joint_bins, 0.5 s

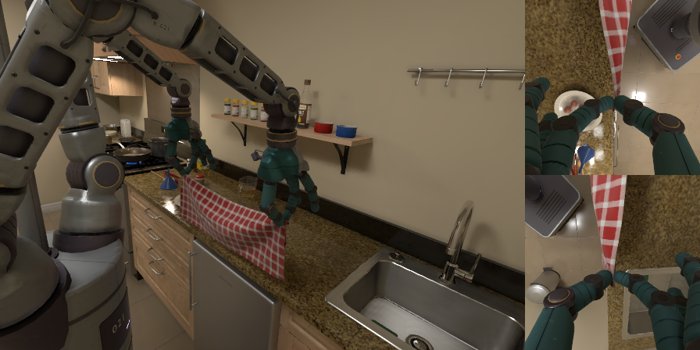R joints -36 34 -2 94 -17 57 -2, 623 151 290, 10 9 -99, 70 71 13, 0, tips 0 -14 233, 37 124 232, 0 14 236, -37 124 232. L joints 55 -23 0 130 -13 54 -4, 212 564 294, 4 4 -100, -70 -71 -6, 0, tips 0 17 232, 37 -124 232, 0 -8 235, -37 -124 232. Torso joints 144. Camera 541 -620 669, 2 95 -31, 100 0 7

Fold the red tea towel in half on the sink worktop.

132 131 124 158 121 91 133 0 128 128 128 128 128 128 128 128 128 128 128 128 130 137 119 157 120 86 128 0 128 128 128 128 128 128 128 128 128 128 128 128 128
